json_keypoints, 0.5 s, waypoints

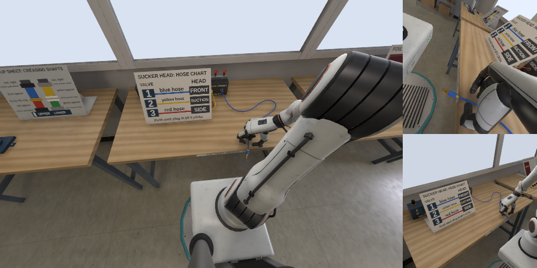R 363 -155 852, -11 6 -99, 38 93 1, 14, tips 24 42 154, 24 93 156, 9 62 106, -14 57 94, -30 55 84. Base. Camera 12 148 1518, 56 -5 -83, -10 -100 0
{"arm": {"points": [376.9, -161.8, 970.9, 356.7, -170.7, 851.7, 369.6, -139.2, 852.0], "thumb": [24.4, 41.7, 154.2], "index": [24.3, 92.5, 156.1], "middle": [9.2, 61.6, 105.5], "ring": [-14.0, 56.9, 93.5], "little": [-30.3, 55.4, 84.4]}, "base": [0.0, 0.0, 0.000]}

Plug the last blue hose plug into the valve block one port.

{"arm": {"points": [376.2, -160.9, 953.0, 356.6, -170.5, 833.7, 369.6, -138.5, 834.0], "thumb": [24.6, 40.8, 154.3], "index": [25.0, 92.3, 156.0], "middle": [9.2, 61.7, 105.8], "ring": [-14.1, 56.8, 93.4], "little": [-30.0, 55.4, 84.4]}}
